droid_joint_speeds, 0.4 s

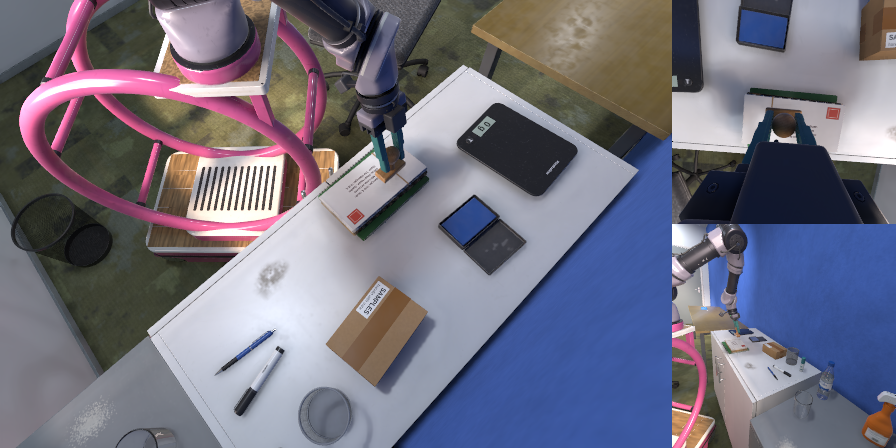R joints 76 48 54 139 89 -46 -61, 583 -324 128, 19 -18 -97, -71 -71 0, 30. Camera 543 -744 746, -10 41 -91, 100 4 -9

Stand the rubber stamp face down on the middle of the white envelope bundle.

[0.08, 0.12, -0.09, 0.15, -0.36, -0.08, 0.29, 0.70]
